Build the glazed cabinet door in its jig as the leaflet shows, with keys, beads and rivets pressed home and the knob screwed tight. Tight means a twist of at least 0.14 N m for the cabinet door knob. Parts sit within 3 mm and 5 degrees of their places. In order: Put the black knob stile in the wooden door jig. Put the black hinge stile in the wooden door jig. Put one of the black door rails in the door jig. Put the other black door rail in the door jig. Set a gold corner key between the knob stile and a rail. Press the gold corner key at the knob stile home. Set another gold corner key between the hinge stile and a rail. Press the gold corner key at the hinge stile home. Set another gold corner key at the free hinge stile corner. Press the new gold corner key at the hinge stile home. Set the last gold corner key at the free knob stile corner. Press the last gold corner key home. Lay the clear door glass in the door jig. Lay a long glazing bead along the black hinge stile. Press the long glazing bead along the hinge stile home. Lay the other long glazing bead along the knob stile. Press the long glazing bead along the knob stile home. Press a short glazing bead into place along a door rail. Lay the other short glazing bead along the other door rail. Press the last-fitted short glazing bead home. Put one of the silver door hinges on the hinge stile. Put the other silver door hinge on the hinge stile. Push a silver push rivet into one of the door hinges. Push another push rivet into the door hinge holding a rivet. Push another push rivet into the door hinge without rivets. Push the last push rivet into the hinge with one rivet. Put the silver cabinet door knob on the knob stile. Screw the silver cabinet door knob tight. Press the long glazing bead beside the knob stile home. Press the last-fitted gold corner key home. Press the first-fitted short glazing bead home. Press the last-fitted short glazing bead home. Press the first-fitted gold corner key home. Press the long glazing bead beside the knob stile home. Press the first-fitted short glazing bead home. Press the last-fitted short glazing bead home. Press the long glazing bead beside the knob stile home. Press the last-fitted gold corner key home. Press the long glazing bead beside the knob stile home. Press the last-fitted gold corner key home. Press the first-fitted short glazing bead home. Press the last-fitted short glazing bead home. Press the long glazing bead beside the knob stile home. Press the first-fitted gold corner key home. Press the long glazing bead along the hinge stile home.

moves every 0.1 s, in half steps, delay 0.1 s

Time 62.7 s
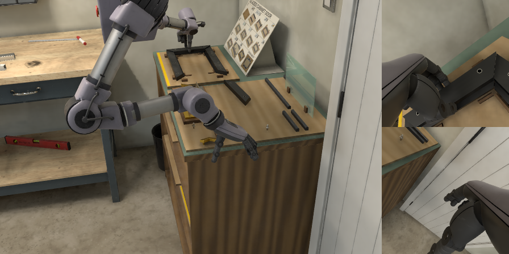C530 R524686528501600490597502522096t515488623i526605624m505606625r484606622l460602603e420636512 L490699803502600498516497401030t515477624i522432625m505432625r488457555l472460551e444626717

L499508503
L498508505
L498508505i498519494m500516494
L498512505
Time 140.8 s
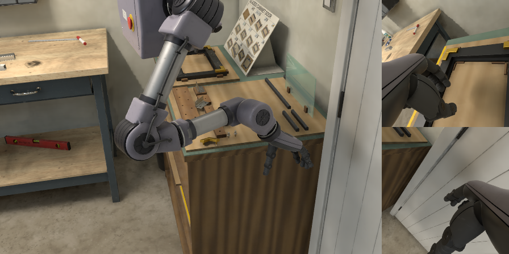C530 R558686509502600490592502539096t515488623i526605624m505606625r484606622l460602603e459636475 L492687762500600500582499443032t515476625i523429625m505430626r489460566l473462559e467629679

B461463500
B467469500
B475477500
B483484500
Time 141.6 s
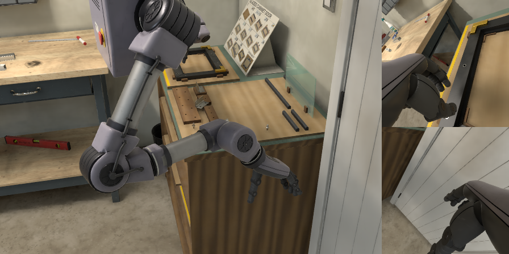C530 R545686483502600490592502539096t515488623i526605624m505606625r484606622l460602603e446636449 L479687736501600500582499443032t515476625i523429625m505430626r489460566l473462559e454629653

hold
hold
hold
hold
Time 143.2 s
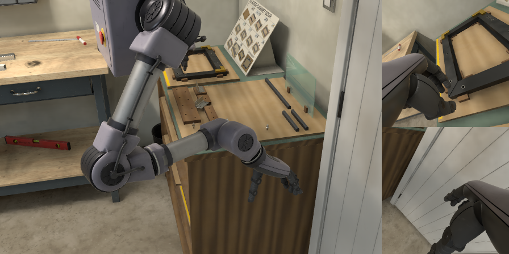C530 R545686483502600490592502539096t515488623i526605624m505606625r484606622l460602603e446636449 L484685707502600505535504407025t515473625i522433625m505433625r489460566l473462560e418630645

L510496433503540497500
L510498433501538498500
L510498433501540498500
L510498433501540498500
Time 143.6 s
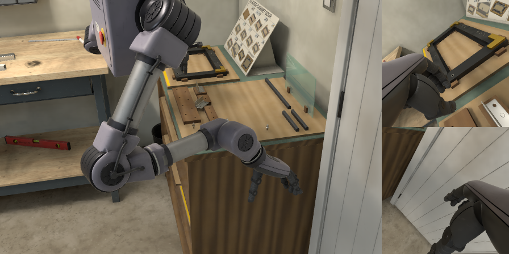C530 R545686483502600490592502539096t515488623i526605624m505606625r484606622l460602603e446636450 L486684693505600506508506401025t515473625i522433625m505433625r489460566l473462560e408628641

L510500433501540496500
L510500433501540496500
L510500433501540496500
L510500433501540496500
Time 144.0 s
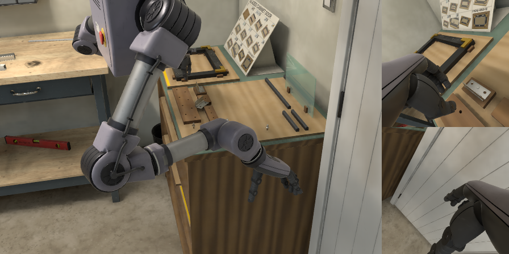C530 R545686483502600490592502539096t515488623i526605624m505606625r484606622l460602603e446636450 L488683681509599506484507402025t515473625i522433625m505433625r489460566l473462560e399626636

L510500433501540496500
L508500435501538496500
L508502435499538496500
L510502435499540496500
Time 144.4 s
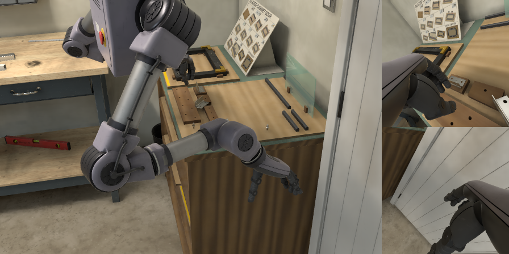C530 R545686483502600490592502539096t515488623i526605624m505606625r484606622l460602603e446636450 L490683665513599504454509411025t515473625i522433625m505433625r489460566l473462560e393625629

L510502435501540496500
L508504435501540496500
L510504435499538496500
L511504436497538497500
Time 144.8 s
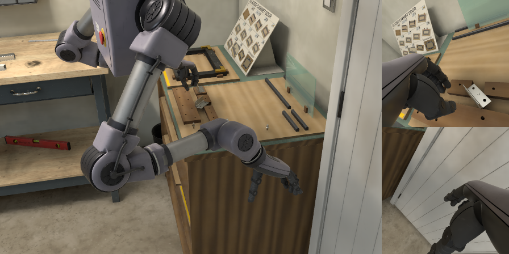C530 R545686483502600490592502539096t515488623i526605624m505606625r484606622l460602603e446636450 L492684652516599501432511428025t515473625i522433625m505433625r489460566l473462560e388626620

L512504434499540496500
L510506435499540496500
L510506433497540497500
L510506435496540495500
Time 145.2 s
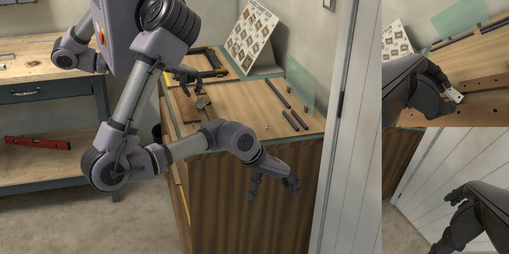C530 R545686483502600490592502539096t515488623i526605624m505606625r484606622l460602603e446636450 L494685638517598496415513449025t515473625i522433625m505433625r489460566l473462560e387628610

L508508435497540497500
L508508433497540497500
L510508433495540497500
L512508434495540497500
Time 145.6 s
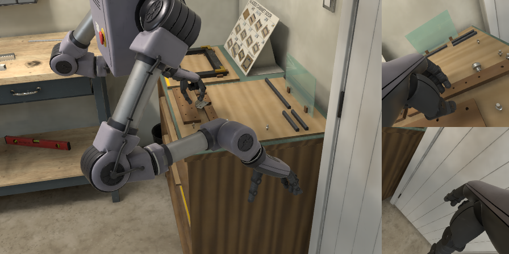C530 R545686483502600490592502539096t515488623i526605624m505606625r484606622l460602603e446636450 L496686625518598490404515474026t515473625i522433625m505433625r489460566l473462560e387631601

L510508435495540497500
L510508435495540497500
L510510435496540499500
L512510434496540499500
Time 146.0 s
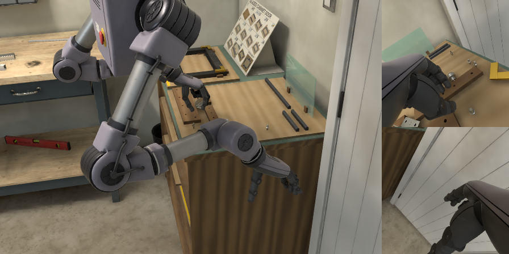C530 R545686483502600490592502539096t515488623i526605624m505606625r484606622l460602603e446636450 L498688611516597483401517502026t515473625i522433625m505433625r489460566l473462560e390634596

L512510434495540497500
L512510434495540497500
L510512435494542500500
L512512434494540500500
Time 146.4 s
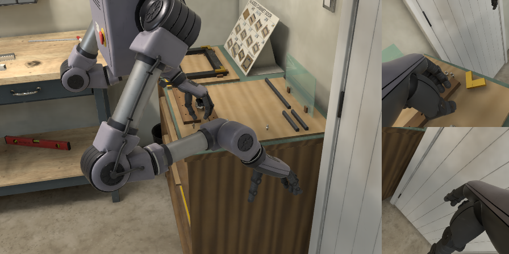C530 R545686483502600490592502539096t515488623i526605624m505606625r484606622l460602603e446636450 L501689597513597478406519528026t515473625i522433625m505433625r489460566l473462560e397640588

L512512434496540499500
L510516435496540501500
L510520441496536501500
L508526462496524501500
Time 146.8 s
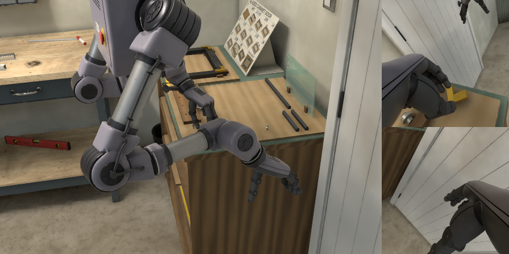C530 R545686483502599490592502539096t515488623i526605624m505606625r484606622l460602603e446636450 L503692584506596473417520552026t515473625i522433625m505433625r489460566l473462560e408645577

L503528480496512501500
L498518494
hold
hold
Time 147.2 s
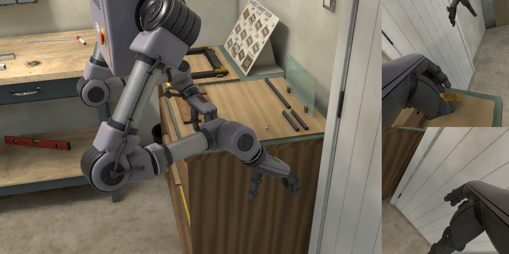C530 R545686483502600490592502539096t515488623i526605624m505606625r484606622l460602603e446636450 L503697580504596471421521558026t515473625i522433625m505433625r489460566l473462560e414647573

L502512499500510500500
L503524497502520499500t500497500i500501500m500502500
L503528495500516500500t500494500i500504500m500505500
L500522494500508500500m500505500
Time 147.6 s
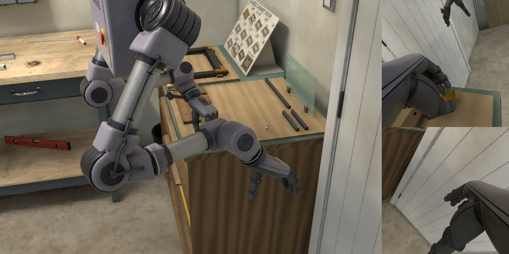C530 R545686483502600490592502539096t515488623i526605624m505606625r484606622l460602603e446636450 L503699580502596471426521564025t515473625i522433625m505433625r489460566l473462560e416648574

L496514495t500495500i500504500m500505500
L499506498t500495500i500504500m500501500
Lt500498499i500499500m500501499
Lt501490497i500503499m500505498r500500499l500500498
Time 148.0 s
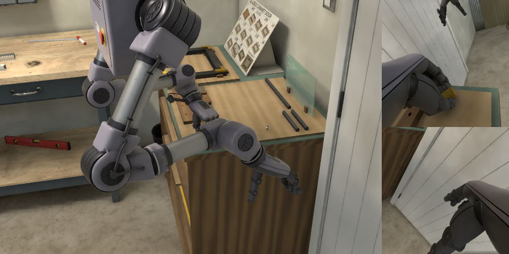C530 R545686483502600490592502539096t515488623i526605624m505606625r484606622l460602603e446636450 L503702579501596471428521566016t515468625i522437625m505438626r489460566l473462560e418649574

Lt501482493i499508497m500509496r500500497
Lt502478491i499511496m500512495l500500497
Lr500500497
Lt502479492r500500497l500500498
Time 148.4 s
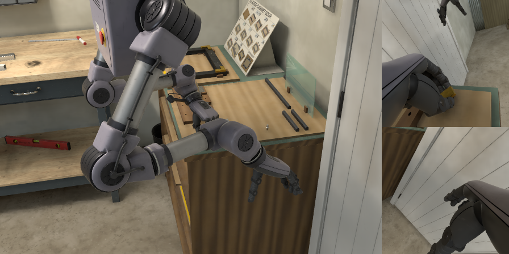C530 R545686483502600490592502539096t515488623i526605624m505606625r484606622l460602603e446636450 L503702579501596471428521566013t515465624i522437625m505438625r489460563l473462557e418649574

L500496500r500500497l500500498
L500474500i499510497r500500497l500500498
L499452504501498502500
L497446524502488501500r500499497l500499498
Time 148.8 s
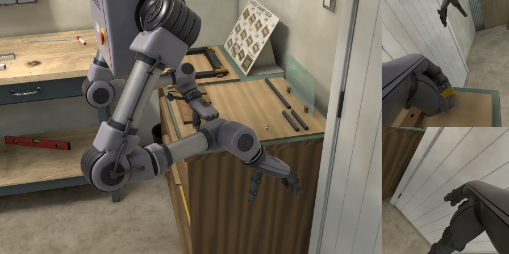C530 R545686483502600490592502539096t515488623i526605624m505606625r484606622l460602603e446636450 L503699579501596471428521566013t515465624i522437625m505439625r489460560l473462555e418649574

L493452546502476501500
L489466564502468501500
L489478570504462501500r500499499l500499498
L489486576504460501500
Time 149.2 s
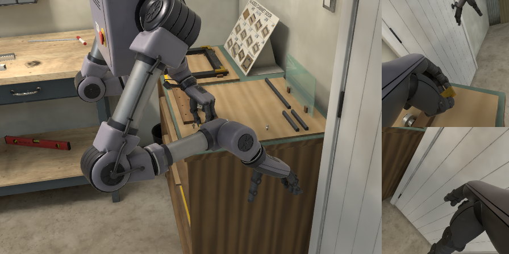C530 R545686483502600491592502539096t515488623i526605624m505606625r484606622l460602603e446636449 L502690589504596473417518553013t515465624i522437625m505439625r488459557l473461553e410647582

L489488576504460501500
L489490576504460501500r500499499l500499499
L489490576506460500500
L489490576506460500500
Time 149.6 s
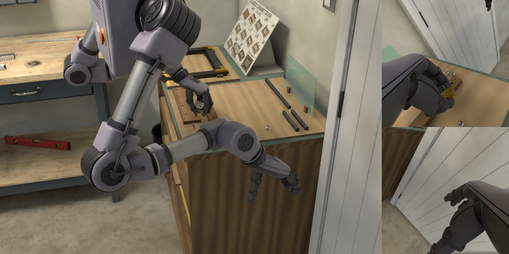C530 R545686483502600491592502539096t515488623i526605624m505606625r484606622l460602603e446636449 L500688605510597478405516528013t515465624i522437625m505439625r488457556l472460551e397639599

L489492576505460503500
L489492576505458503500
L489494578505458503500
L489494576505460503500
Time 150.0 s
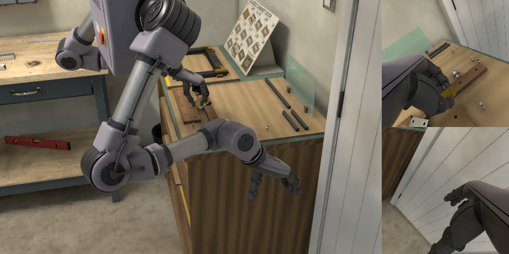C530 R545686483502600491592502539096t515488623i526605624m505606625r484606622l460602603e446636449 L498686620514598484401514501013t515465624i522437625m505439625r488457556l472460551e389630612

L489494578505458503500
L491494576505460503500
L491496576506460505500
L489498578506458505500
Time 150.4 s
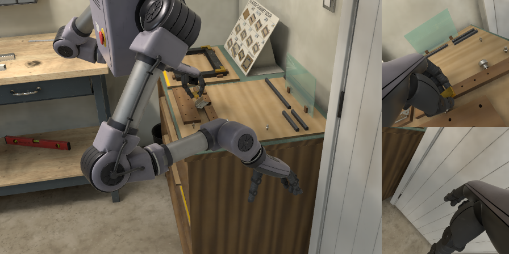C530 R545686483502600491592502539096t515488623i526605624m505606625r484606622l460602603e446636449 L496684636515598490404512474013t515465624i522437625m505439625r488457556l472460551e387623622

L489498578506458505500
L489500578504458505500
L490500580504460505500
L490500580504458505500
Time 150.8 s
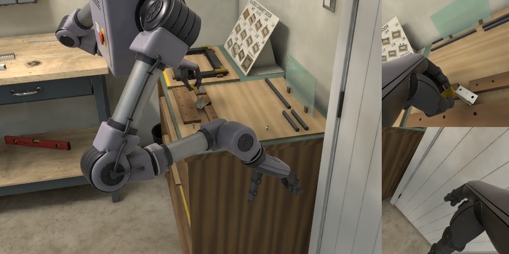C530 R545686483502600491592502539096t515488623i526605624m505606625r484606622l460602603e446636449 L494684651513599496415509448013t515465624i522437625m505439625r488457556l472460551e388616633

L487502579504458505500
L489504578502458506500
L490504580502460506500
L490502580502460506500
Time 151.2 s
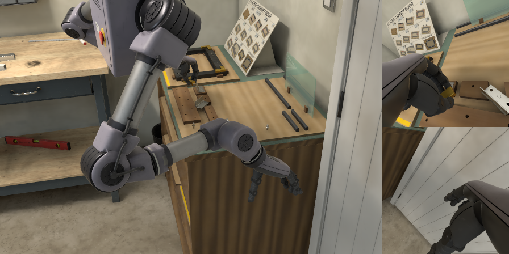C530 R545686483502600490592502539096t515488623i526605624m505606625r484606622l460602603e446636449 L492684667511599499433507426013t515465624i522437625m505439625r488457556l472460551e392612642

L489504578502460506500
L489504578502458506500
L490504580499458504500
L491506578499460504500
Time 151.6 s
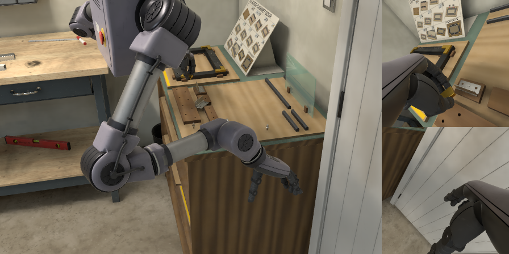C530 R545686483502600490592502539096t515488623i526605624m505606625r484606622l460602603e446636450 L490685683507600502456505410013t515465624i522437625m505438625r488457556l472460551e397612647

L490506580499460504500
L490508574499460504500
L491508578500460506500
L491508578499460504500
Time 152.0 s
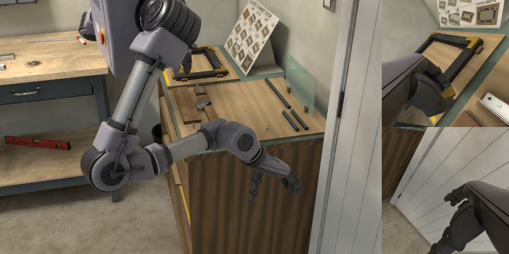C530 R545686483502600490592502539096t515488623i526605624m505606625r484606622l460602603e446636450 L488686699504600502483502401013t515465624i522437625m505438625r488457556l472460551e404617649

L491510578497460505500
L490516572497464505500t503480492
L493524562499468504500
L496530537501478502500
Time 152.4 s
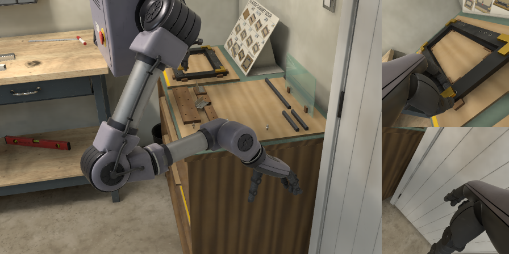C530 R545686483502600490592502539096t515488623i526605624m505606625r484606622l460602603e446636450 L486689714501600500510500400013t515465624i522437625m505439625r488457556l472460551e415625649

L498532515501490502500
L499522502
hold
hold
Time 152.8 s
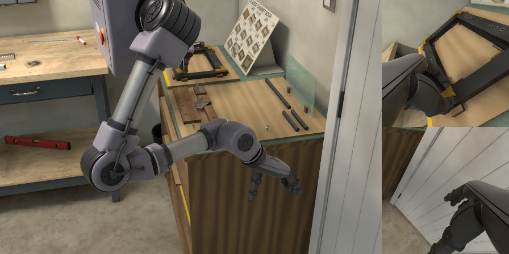C530 R545686483502600490592502539096t515488623i526605624m505606625r484606622l460602603e446636450 L485694718500600499517500401013t516465624i522437625m505439625r488457556l472460551e423632646

hold
L496502501
L494506502499500498500
L496508501
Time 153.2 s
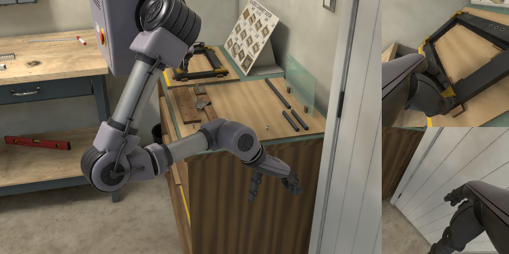C530 R545686483502600490592502539096t515488623i526605624m505606625r484606622l460602603e446636450 L485694718500600500517500401013t516465624i522437625m505439625r488457556l472460551e423632646

L498506501
L502506499
L500508500
L500510500
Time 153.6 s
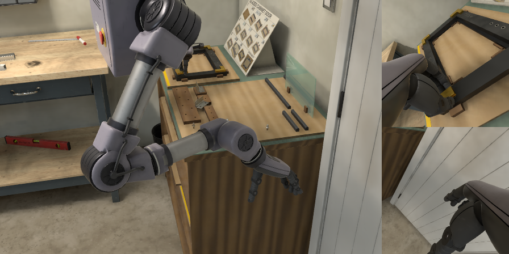C530 R545686483502600490592502539096t515488623i526605624m505606625r484606622l460602603e446636450 L485696718501600500517500401013t516465624i522437625m505439625r488457556l472460551e422632646

L500512500
hold
hold
L498504499
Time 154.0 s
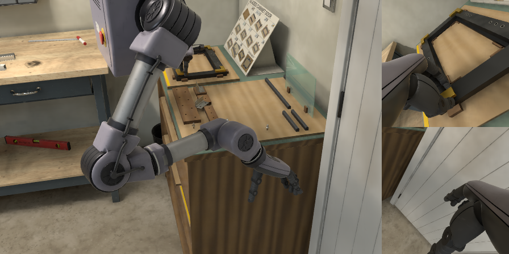C530 R545686483502600490592502539096t515488623i526605624m505606625r484606622l460602603e446636450 L485697718501600500517500401013t516466624i522438625m505440624r488457556l472460551e424633645

hold
L500500500
hold
hold
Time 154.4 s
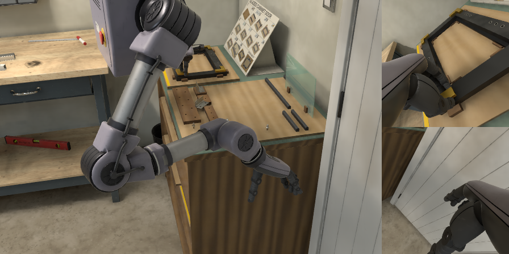C530 R545686483502600490592502539096t515488623i526605624m505606625r484606622l460602603e446636450 L485697718500600500517500401013t516466624i522438625m505440624r488457556l472460551e424633645

hold
Lt502481494i499509497m500508497
L498502501t501492498i500504499m500503499
L498504501t500501500i500499500m500500501
Lm500499500
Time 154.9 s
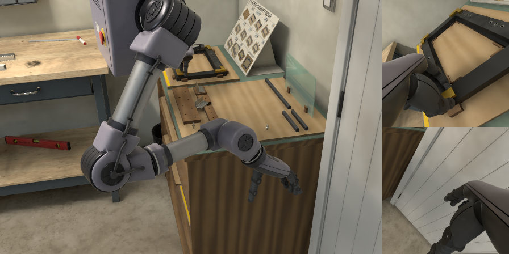C530 R545686483502600490592502539096t515488623i526605624m505606625r484606622l460602603e446636450 L485697718500600500517500401014t516468624i522438625m505440624r488457556l472460551e424633645

Lm500499500
Lt500500499i500499500m500499499
Lt500501500i500497500m500497500
Lt500505500i501493500m500495500r500501502l500501502
Lt500506500i501492501m500495501r500501505l500501504
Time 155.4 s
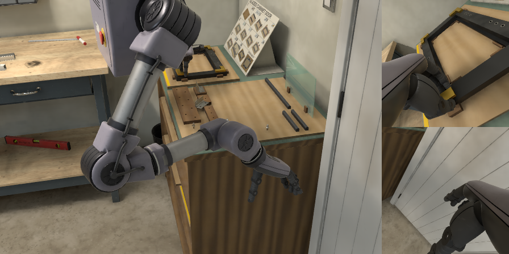C530 R545686483502600490592502539096t515488623i526605624m505606625r484606622l460602603e446636450 L485697718501600500517500401018t515470624i522437625m505437624r488457556l472460551e424633645

Lt500504500i501492501r500501505l500501504
Lr500501506l500501505
Li500498500m500498500r500501505l500501504
L499498498i500503500r500501504l500501504
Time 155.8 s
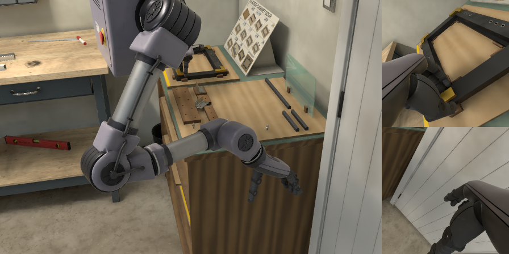C530 R545686483502600490592502539096t515488623i526605624m505606625r484606622l460602603e446636450 L485697718501600500517500401030t515475624i523427625m505433625r488459562l473461556e424633645

L499488498i500504500m500498501
L500476500500498500500
L501478502500466500500i500502500
L501488502500422500500
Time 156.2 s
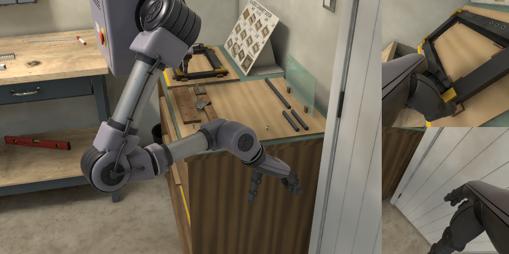C530 R545686483502600490592502539096t515488623i526605624m505606625r484606622l460602603e446636450 L485696718500600500517500401029t515475624i523430625m505431625r489460565l473462559e422632646

L504498499499394498500
L502500499500390500500
L490496509499424502500
L477492521499464504500
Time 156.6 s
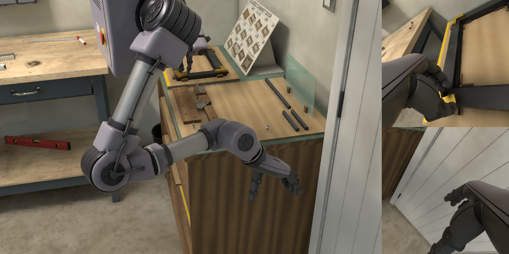C530 R545686483502599490592502539096t515488623i526605624m505606625r484606622l460602603e446636450 L485693718502600500572498431028t515475624i522432625m505432626r489460566l473462560e442637645

L475492520
hold
hold
hold
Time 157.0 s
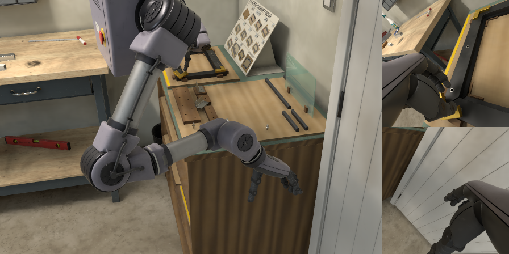C530 R545686483502600490592502539096t515488623i526605624m505606625r484606622l460602603e446636450 L481692722500600500582500443029t515475624i522432625m505431626r489460566l473462560e445635647

hold
hold
L500482500
L500466500t500499500i500501500m500502499
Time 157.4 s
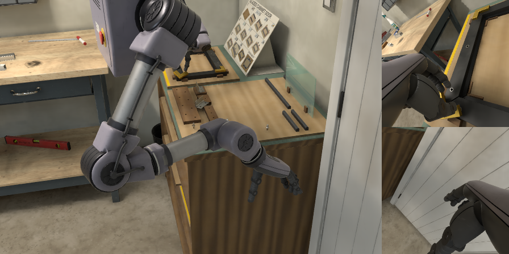C530 R545686483502600490592502539096t515488623i526605624m505606625r484606622l460602603e446636450 L481692721500600500582500443029t515475624i522432625m505431626r489460566l473462560e446636647

L501454502t500497500i500502500m500503499
L499456502t500491498i500504499m500505498r500500498l500500498
L500466500t500499500i500501500m500501500r500500501l500501500
L500474500t500502501i500499501m500498501r500500501
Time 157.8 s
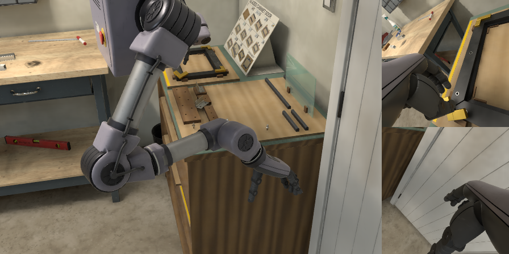C530 R545686483502600490592502539096t515488623i526605624m505606625r484606622l460602603e446636450 L481683721500600500582500443020t515469623i522435625m505435624r489460565l473462559e442633649

Li500498500l500500501
L500496500i500499500
Lt500501500
hold
B500501501
B502507511
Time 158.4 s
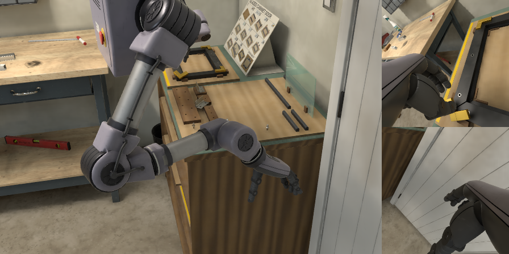C530 R545686483502600490592502539096t515488623i526605624m505606625r484606622l460602603e446636450 L481681721500600500582500443026t515474625i522433625m505432625r489460566l473463560e441632651

B504517529
B506527546
B507533554
L498498502 B506531550
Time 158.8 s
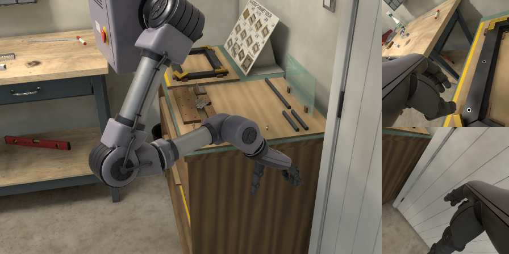C530 R548686495503600491589502545096t515488623i526605624m505606625r484606622l460602603e452636455 L468681728500600500586500449027t515474625i522433625m505432625r489460566l473463560e433632655

B504522536
hold
hold
hold
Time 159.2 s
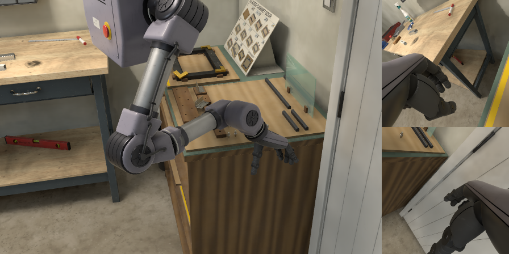C530 R549686516504600491584502555096t515488623i526605624m505606625r484606622l460602603e458637465 L444681739500600500591500459027t515474625i522433625m505432625r489460566l473463560e418632662

hold
hold
hold
hold
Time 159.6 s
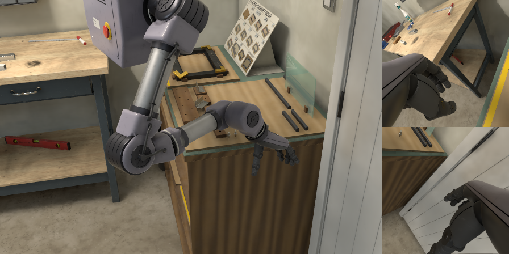C530 R550686514504600491584502554096t515488623i526605624m505606625r484606622l460602603e458636464 L446681738500600500591500458027t515474625i522433625m505432625r489460566l473463560e419632661

L508500495498514502500
L515500490498528504500
L520500484499536506500
L520502484499538506500
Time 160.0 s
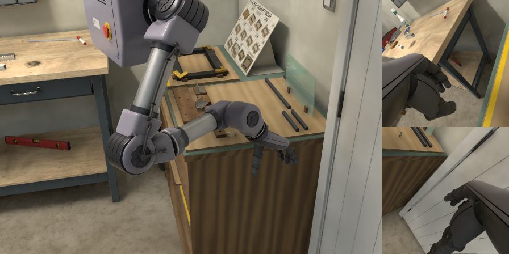C530 R550686514504600491584502554096t515488623i526605624m505606625r484606622l460602603e458636464 L447681737499600499587501450027t515474625i522433625m505432625r489460566l473463560e418633660

L522500483497540506500
L521500486497540506500
L520500484499540508500
L520502484501540508500
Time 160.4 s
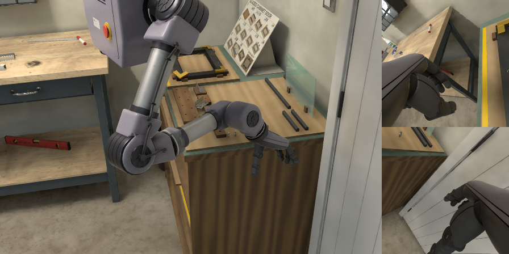C530 R550686514504600491584502554096t515488623i526605624m505606625r484606622l460602603e458636464 L451681734494600499569503428027t515474625i522433625m505432625r489460566l473463560e414635657

L522504483501540506500
L522502483501540506500
L522502483501540506500
L520504484501540506500
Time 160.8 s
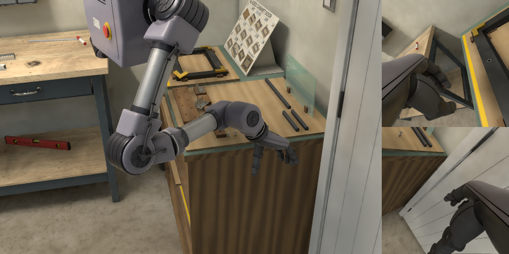C530 R550686514504600491584502554096t515488623i526605624m505606625r484606622l460602603e458636464 L456681731488599502546507412027t515474625i522433625m505432625r489460566l473463560e411636653

L520504484501538506500
L520504484503540506500
L520504484503540506500
L520506482503540506500
